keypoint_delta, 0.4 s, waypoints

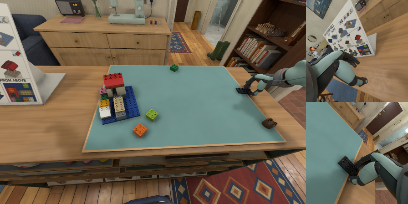R 449 333 355, -1 100 0, 6 0 100, 28, tips 13 20 104, 18 60 106, 3 61 105. L -357 195 139, 0 100 0, 74 0 -67, 44, tips 12 -11 104, 18 -67 105, 3 -67 105. Base. Head -9 32. Camera 347, 4 77 64, 100 -5 0

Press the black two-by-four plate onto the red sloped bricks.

R499498500501500514499500486t501508498i500492498m500497499 L499500499504501499497500505t500500500i500500500m500500500 B500500500
